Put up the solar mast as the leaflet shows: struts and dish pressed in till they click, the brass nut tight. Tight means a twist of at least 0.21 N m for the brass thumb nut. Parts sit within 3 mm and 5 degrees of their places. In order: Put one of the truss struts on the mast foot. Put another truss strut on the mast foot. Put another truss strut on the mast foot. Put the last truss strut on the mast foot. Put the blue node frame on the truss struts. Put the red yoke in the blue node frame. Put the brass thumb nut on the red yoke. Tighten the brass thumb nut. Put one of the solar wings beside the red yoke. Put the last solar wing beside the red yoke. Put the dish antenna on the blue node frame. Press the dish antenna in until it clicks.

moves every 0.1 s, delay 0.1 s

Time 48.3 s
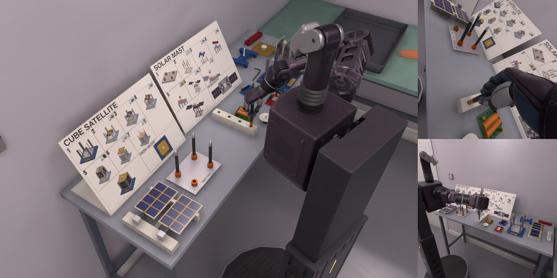C546 R542744530500600500401500488005t513530605i520549606m506547606r492534552l482533546e626676535

R491442488t500510497i499495498r500500498
R483449479499500500500t500511496m500494497r500500498l500501498e491481504
R475458469r500501498e479480510
R468469461m500494497e464477514
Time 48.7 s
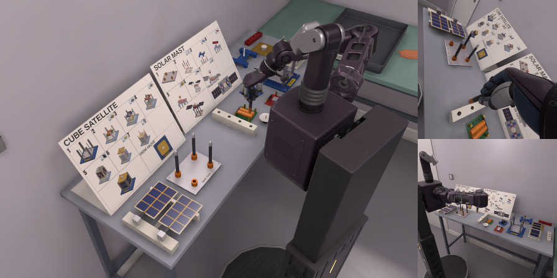C546 R538723525500600500401500488004t513531605i520548605m505546606r492534550l482534544e627670534

R464480455r500501499l500501499
R462488453
R462494451
R462499452t500510497r500501499
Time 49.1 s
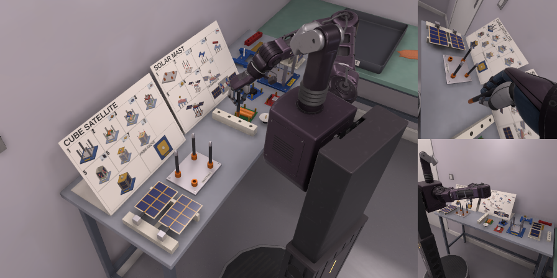C546 R525716508501600500401501488004t513530605i520548605m506546606r492535548l482535543e610661540

R462500451
R461500450
R462500451e428494491
R462502451
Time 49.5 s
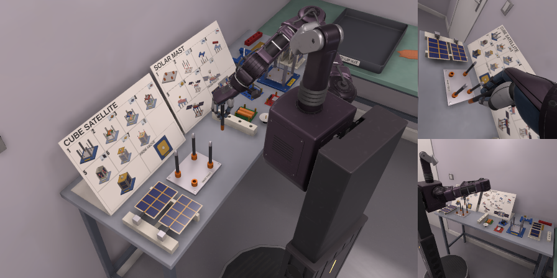C546 R511716490501600500401501488004t513530605i520548605m506546606r492536547l482535543e583659542

R463505451
R464513452
R465522455
R470533462e449527473
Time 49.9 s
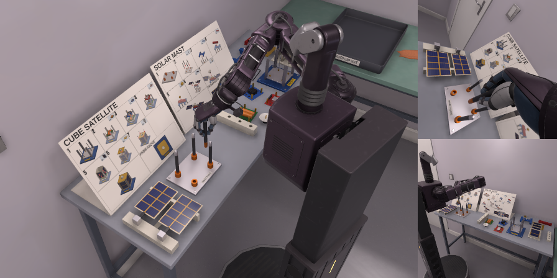C546 R497719472501600500401501488004t513530605i520548605m506546606r492536547l482535543e557659534

R478543471e463535479
R487549481e476540485
R494549491
R498541498
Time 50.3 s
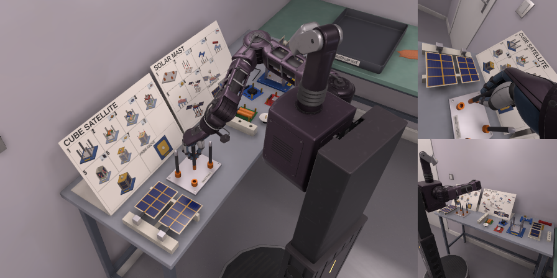C546 R489735462501600500401500488004t513530605i520548605m506546606r492536547l482535543e541671525

R500530500
R501520500
R501511499i500496499m499493497
R500506499
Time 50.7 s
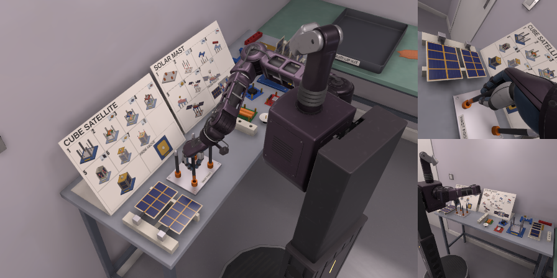C546 R489746462500600500401500488004t513530605i520548605m505546606r492536547l482535543e540682524

hold
hold
hold
hold
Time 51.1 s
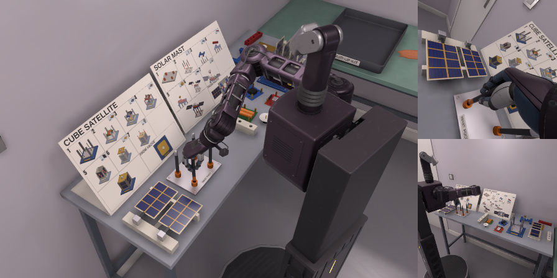C546 R489747462500600500401500488004t513530605i521548605m505546606r492536547l482535543e540683524

hold
R501499500
hold
hold
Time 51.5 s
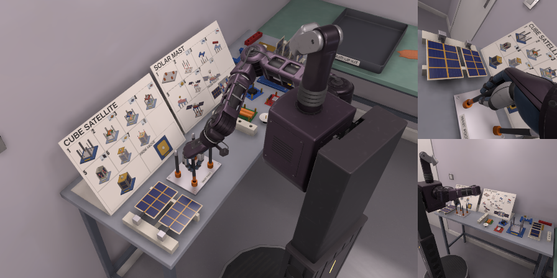C546 R489746462500600500401500488004t513530605i521548605m505545605r492536547l482535543e540683524

R500500499
hold
hold
R500504500e499501498
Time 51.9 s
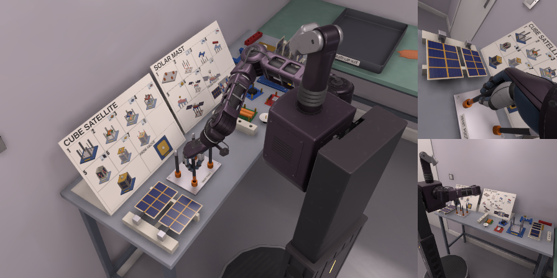C546 R489746462500600500401500488003t513531605i521548605m505545605r492536547l482535543e540683524

R500508500e500503499
R500511500e500505499
R500510499
R500506499t499509497i498495498m500494497
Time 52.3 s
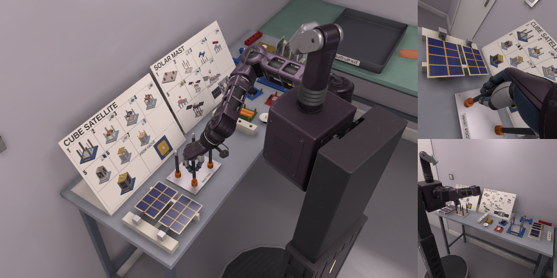C546 R489750462500600500401500488003t513531605i521548605m505545605r492536547l482535543e540684524

hold
hold
hold
R500506499
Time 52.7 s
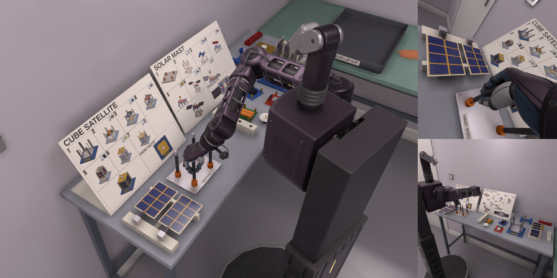C546 R489751462500600500401500488003t513530605i520548605m505545605r492536547l482535543e540685524

R500513499
R500516499
R500514499
R501515499
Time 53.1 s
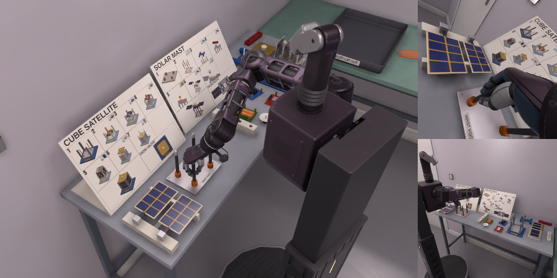C546 R489754462500600500401500488003t513530605i520548605m505544604r492536547l482535543e540688524

R501516499m500497499
Rt502511497i499496499m500498500
hold
R501513500
hold
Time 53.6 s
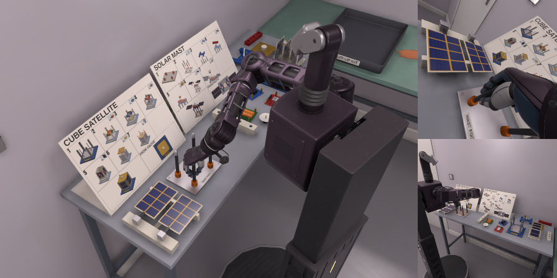C546 R489755462499600501401499488002t511530605i520548605m505542603r492536547l482535543e540690523

hold
R501507500
R501502500
R501498500
R500496499
R500496499
